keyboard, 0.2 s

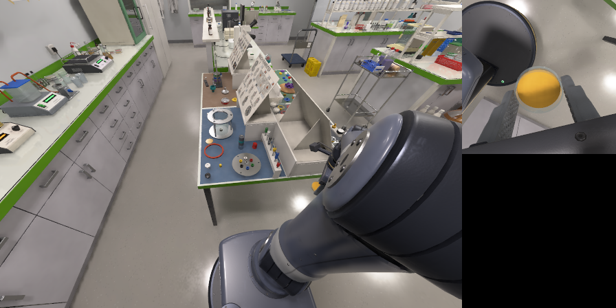R 322 494 277, 0 100 0, 57 0 82, 53. Base. Head -6 49. Camera 751, 0 75 66, 100 0 0

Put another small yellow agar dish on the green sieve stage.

> x4 B 0 58 -0.1
